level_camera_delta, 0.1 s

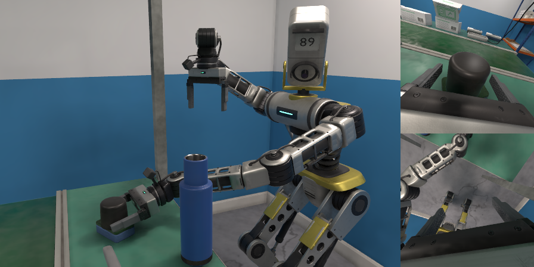R 21 160 1018, 0 100 0, -87 0 50, 110. L -246 423 783, -86 24 -45, -47 0 88, 110. Camera 476, 0 24 97, 100 1 0

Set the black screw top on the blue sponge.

R500500500 L507495502
